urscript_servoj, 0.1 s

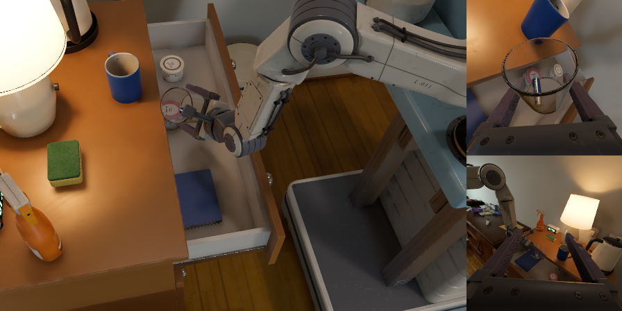R joints 94 19 142 51 97 10, 458 -315 1196, 82 57 -9, 58 -81 8, 80. L joints -23 70 101 131 54 60, 735 -167 861, 34 -80 -49, -42 -59 69, 74. Torso joints 780. Camera 839 517 1675, -18 -53 -82, -97 22 7
servoj([1.6452, 0.3245, 2.4750, 0.8900, 1.7007, 0.1832]) # right
rq_move(0) # right
servoj([-0.3982, 1.2157, 1.7599, 2.2932, 0.9476, 1.0447]) # left
rq_move(20) # left
set_torso([0.780])

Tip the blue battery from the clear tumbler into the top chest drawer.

servoj([-0.4155, 1.3027, 1.7173, 2.2804, 0.9890, 1.2081]) # left
rq_move(52) # left
